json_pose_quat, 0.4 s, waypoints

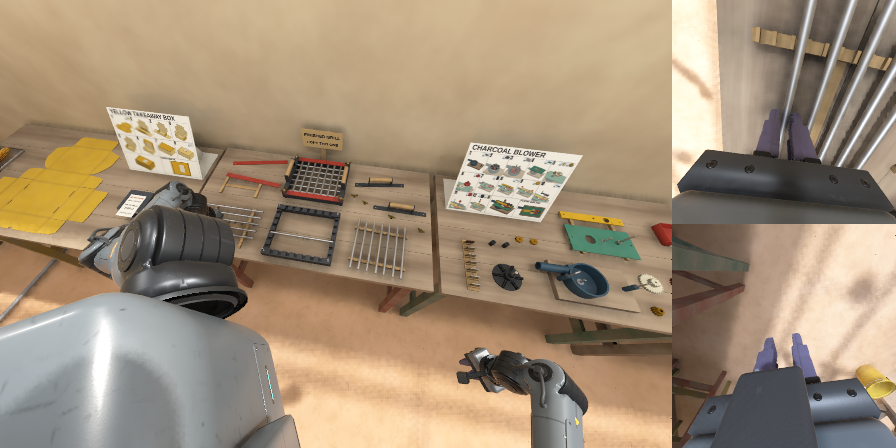R 554 -129 875, 0 -1 -100, 0 -100 1, 24. L -106 667 846, 0 1 -100, 52 85 0, 16. Base. Head 68 60. Camera 185 62 1707, 19 46 -87, 93 -37 0
{"right": {"position": [0.554, -0.129, 0.875], "rotation": [0.003, 1.000, 0.000, 0.001], "gripper": 0.024}, "left": {"position": [-0.106, 0.667, 0.846], "rotation": [0.003, -0.270, -0.963, -0.002], "gripper": 0.016}, "base": [0.000, 0.000, 0.000], "head": [1.187, 1.048]}

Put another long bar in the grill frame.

{"left": {"position": [-0.106, 0.668, 0.849], "rotation": [0.003, -0.270, -0.963, -0.003], "gripper": 0.000}}
